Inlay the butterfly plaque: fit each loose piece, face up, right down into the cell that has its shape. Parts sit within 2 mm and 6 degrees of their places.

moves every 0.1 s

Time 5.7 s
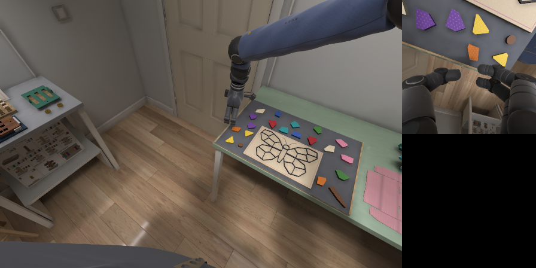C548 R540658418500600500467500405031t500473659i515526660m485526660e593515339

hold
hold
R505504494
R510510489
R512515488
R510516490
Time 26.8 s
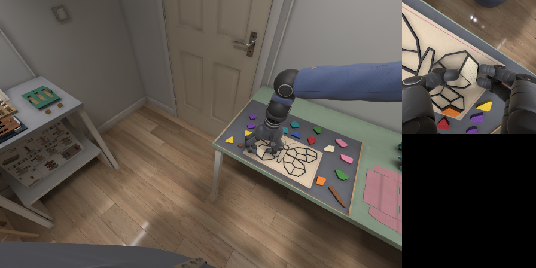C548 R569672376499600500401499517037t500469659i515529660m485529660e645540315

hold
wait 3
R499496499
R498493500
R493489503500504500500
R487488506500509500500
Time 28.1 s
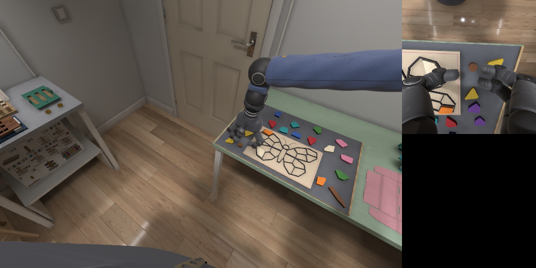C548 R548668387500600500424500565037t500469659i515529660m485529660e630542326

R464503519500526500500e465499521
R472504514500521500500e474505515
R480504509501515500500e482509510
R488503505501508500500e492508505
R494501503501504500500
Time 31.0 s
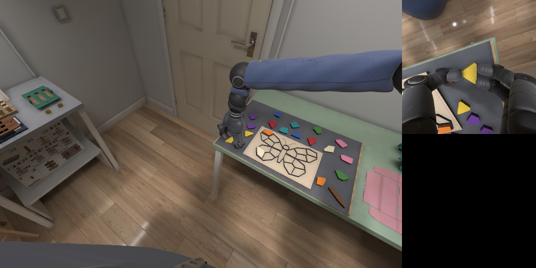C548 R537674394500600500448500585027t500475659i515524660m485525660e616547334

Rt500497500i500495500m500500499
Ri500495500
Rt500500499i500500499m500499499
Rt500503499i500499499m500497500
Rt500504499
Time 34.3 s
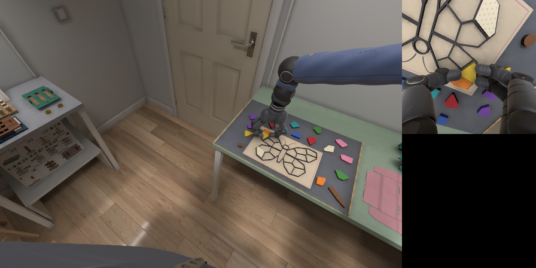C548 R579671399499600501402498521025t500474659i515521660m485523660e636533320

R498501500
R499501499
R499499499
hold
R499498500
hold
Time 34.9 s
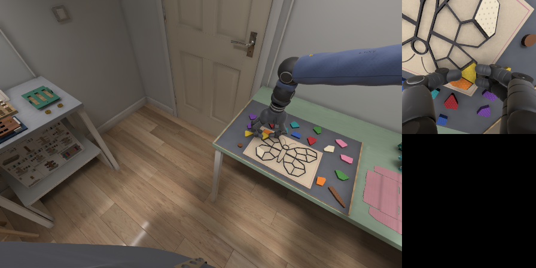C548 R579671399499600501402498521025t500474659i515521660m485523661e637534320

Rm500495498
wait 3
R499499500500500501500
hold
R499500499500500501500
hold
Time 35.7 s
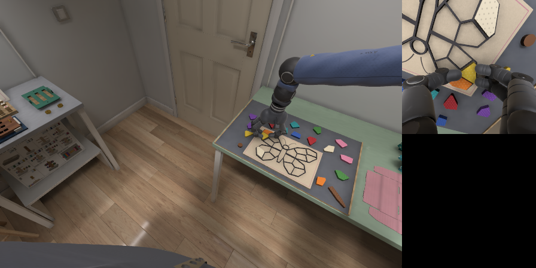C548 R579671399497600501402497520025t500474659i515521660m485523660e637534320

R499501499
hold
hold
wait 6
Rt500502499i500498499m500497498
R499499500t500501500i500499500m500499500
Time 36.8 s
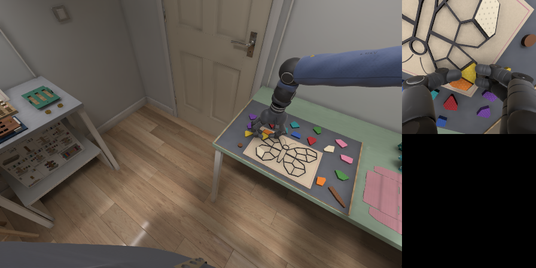C548 R579672399497600501402497520025t500474659i515521660m485523660e637535320

Rt500499500i500501500m500501500
Rt500497500i500503500m500503500
Rt500495500i500505500m500505500
Rt500497500i500507500
Ri500505500
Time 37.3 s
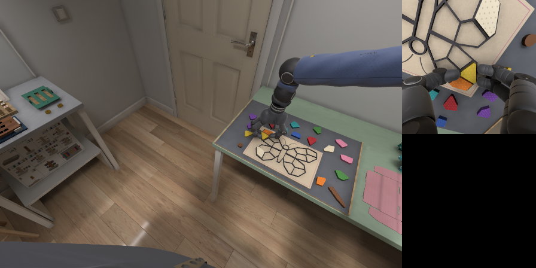C548 R579672399497600501402497520034t500470659i515526660m485528661e637535320

hold
hold
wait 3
R499495499
R499492500
R497489502500504500500
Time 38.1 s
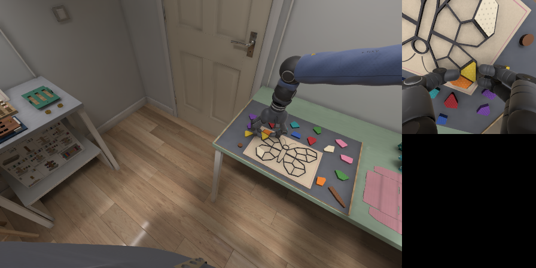C548 R579670399497600501402497521036t500470659i515528660m485528661e638534319

R495488505499510500500
R492491510499518499500
R490495514499526499500
R487498518500532499500e486515512
R486498520500536499500e482514514
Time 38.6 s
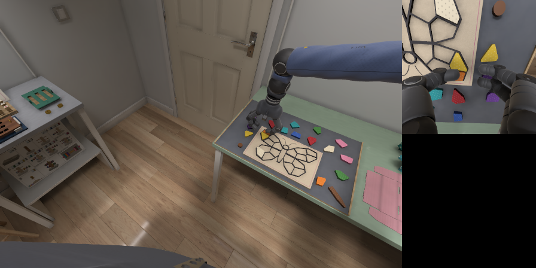C548 R574667407499600501422498562036t500470659i515528660m485528661e633537323

R485499520499537500500
R484500521499537500500
R487502519500534499500
R488504516500529499500
R491504512500522500500e485511509
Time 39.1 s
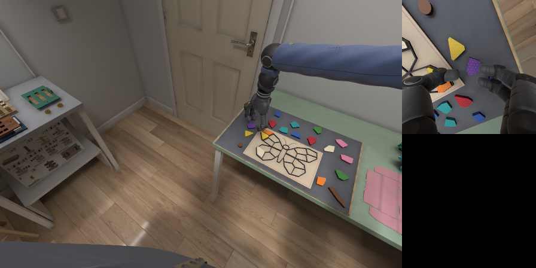C548 R568668417500600500473500596036t500470659i515528660m485528661e624546330

R493505508500515500500e486502508
R496502505500509499500e490496506
R497501502500504499500e493495504
hold
R499499500501500500500
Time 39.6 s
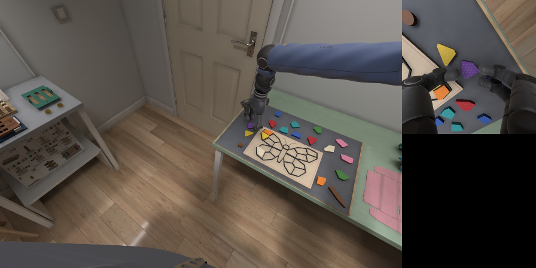C548 R567670419500600500485500599036t500470659i515528660m485528661e619545332

hold
R499499499500500500500
hold
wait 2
R499501499
R499503499
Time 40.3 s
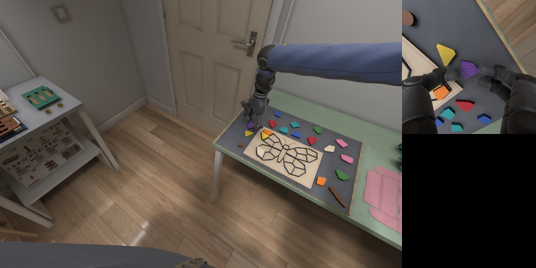C548 R567670419500600500485500599036t500470659i515528660m485528661e620545332

R499504499
R499504499
R499504499
R499504499
R498503499
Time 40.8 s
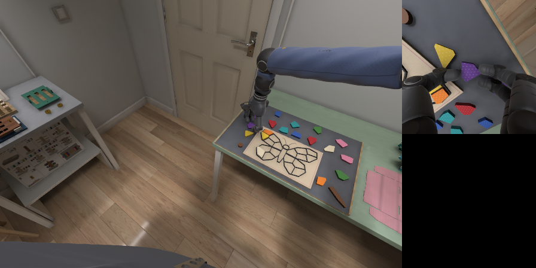C548 R567673419500600500485500599036t500470659i515528660m485528661e619547332

R498502499
R499500500
hold
hold
Rt500505500i500497500m500497500
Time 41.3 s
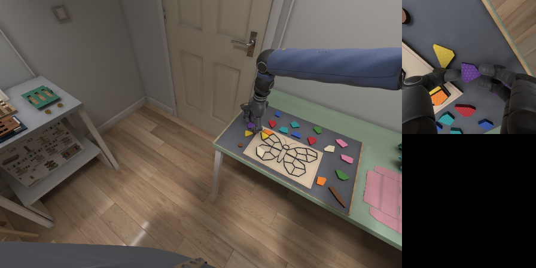C548 R567674419500600500485500599035t500470659i515528660m485528661e619548333

Rt500507500i500495500m500494500
Ri500495500
Ri500495500m500494500
Rt500497499i500499499m500499499
Rt500499498i500498498m500498498
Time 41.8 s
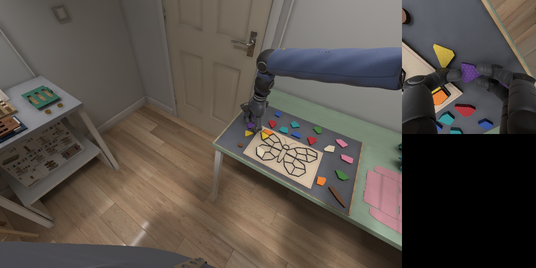C548 R567674419500600500485500599026t500474658i515523660m485523660e619547333

Rt500502498i500497498m500497498
hold
Rt500503499i500497499m500497499
hold
R499497499
R499494499t500504499
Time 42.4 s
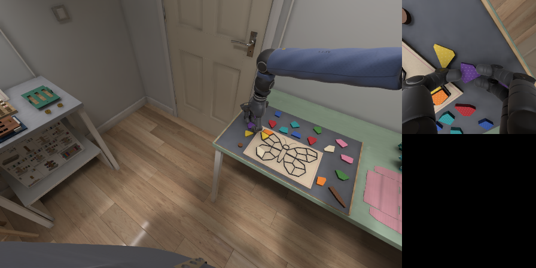C548 R567673419500600500485500599026t500474658i515523660m485522660e619547332

R500490498500496500500
R502487495500491500500
R507485490500482500500e506485496
R510485487500473500500e508478494
R513487484500466499500
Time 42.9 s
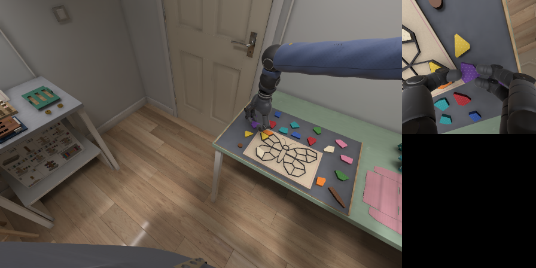C548 R571667414500600500454500589025t500474658i515523660m485522660e623539330

R515492481500461499500
R516495480499459500500
R517498480499458500500e511481490
R516499480500458500500e510480490
R516497480500458499500e509481490
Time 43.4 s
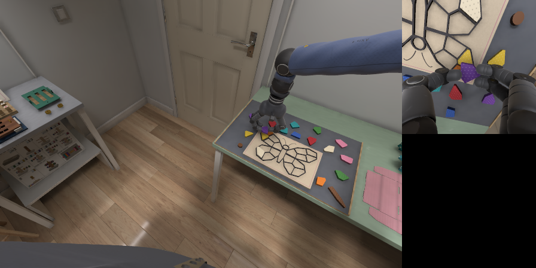C548 R580666403500600500404500530025t500474658i515523660m485522660e630528323

R516498480500459499500e508481490
R516499480500458500500
R516498480500458500500
R516499480500458499500
R516498480500458499500e503482492
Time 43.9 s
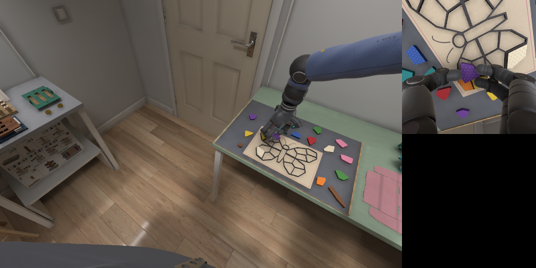C548 R589666393500600501412501452025t500474658i515523660m485522660e635517317

R516499480499459499500e501480492
R516498480500459499500e502481491
R517498479500458499500e504483490
R517499480500458500500e503484491
R516500480500459500500e503487492
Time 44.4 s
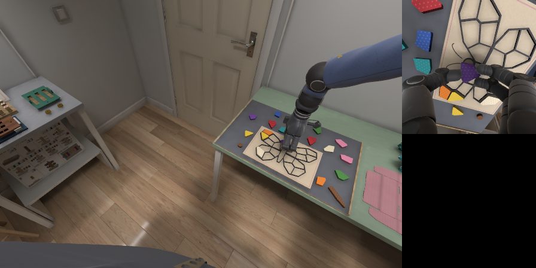C548 R599666382500600501473501404025t500474658i515523660m485522660e637505312

R515501482500462499500e514499488
R513502483500467499500e527516484
R510504487500474500500e528523485
R507505491500481500500e521522490
R503503495500489499500e514518494
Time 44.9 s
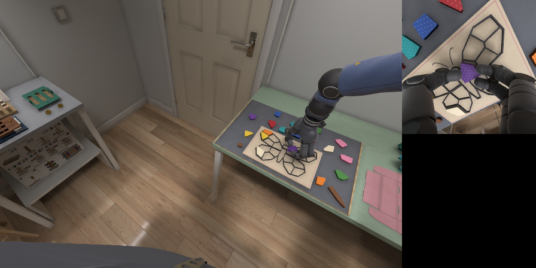C548 R604669375500600501524501403025t500474658i515523660m485522660e647509304

R501501496499494499500e510514496
hold
hold
hold
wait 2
R498500500501500500500
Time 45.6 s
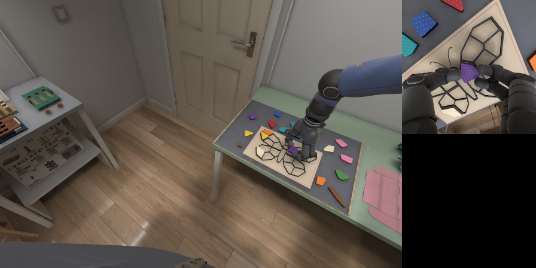C548 R605669374500600501527500404025t500474658i515523660m485522660e650512303

R498502499503501501500e512511492
R498503498504501502500e517517489
R499503498e514518492
R499502500e509516496
R499503500e506515498
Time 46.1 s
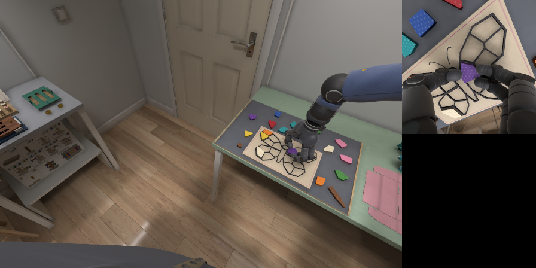C548 R604671374498600504526505404025t500474658i515523660m485522660e655519299

Re507515497
R499500499e507515497
R499501499e506513497
R499501499e505514498
R499500499e505513498
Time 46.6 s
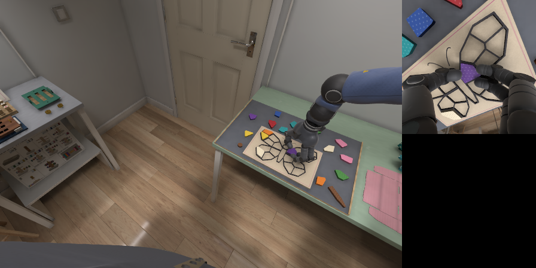C548 R604672374498600505526505404025t500474658i515523660m485522660e658525297

Re503509499
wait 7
Rt500503499i500499500m500499500
Rt500501500m500499500
Rt500499500i500501500m500501500
R499499500t500497500i500503500m500503500
Rt500496500i500504500m500504500
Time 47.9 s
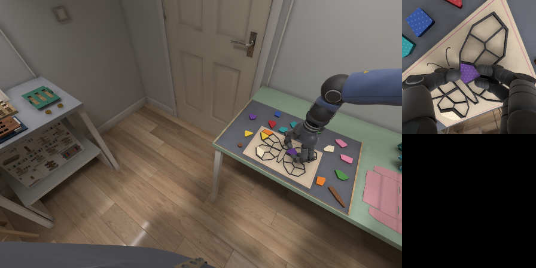C548 R605672374498600505526505404029t500472659i515524659m485523660e659526297

Rt500498500i500503500
Rt500499500
hold
Rm500502500
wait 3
R499495499m500500501
R499492500500501500500
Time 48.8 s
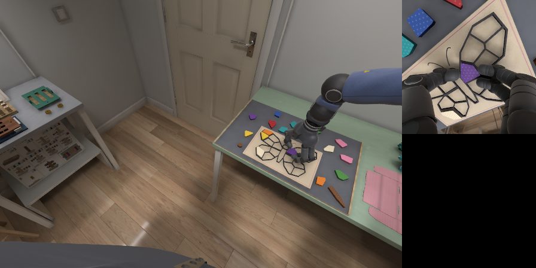C548 R605671374498600505526505404033t500471659i515526659m485526660e659526297

R501489505500505500500m500501500
R504488510500510499500t500501500
R509490519499517499500
R513494528498524500500
R516498535498531501500e489513516
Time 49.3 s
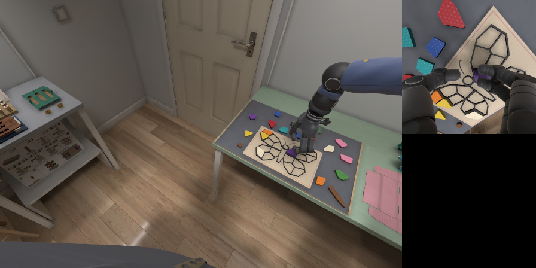C548 R610667384500600503495503400033t500471659i515526659m485527660e658527299

R519500538498534500500
R517501536499532500500i500501501
R515503531499528500500
R512504523500522500500
R507504517500515499500
